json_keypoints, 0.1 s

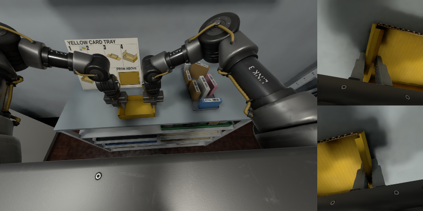R 467 8 17, 0 0 -100, 2 -100 0, 9. L 461 203 29, 0 -2 -100, 2 -100 2, 20. Base. Head -3 58. Camera 116 -3 581, 53 -3 -85, -5 -100 0
{"right": {"points": [466.6, 8.1, 137.3, 466.9, 22.7, 17.4, 467.4, -5.9, 17.3]}, "left": {"points": [461.0, 204.7, 148.5, 461.8, 182.8, 28.8, 460.9, 222.8, 28.2]}, "base": [0.0, 0.0, 0.000], "head": [-0.052, 1.014]}

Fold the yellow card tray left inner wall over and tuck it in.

{"right": {"points": [467.3, 8.2, 129.3, 467.1, 18.8, 9.3, 467.5, -1.4, 9.3]}, "left": {"points": [462.4, 206.0, 143.3, 463.0, 189.2, 23.4, 462.3, 222.1, 23.3]}, "base": [-0.1, 0.0, 0.000]}
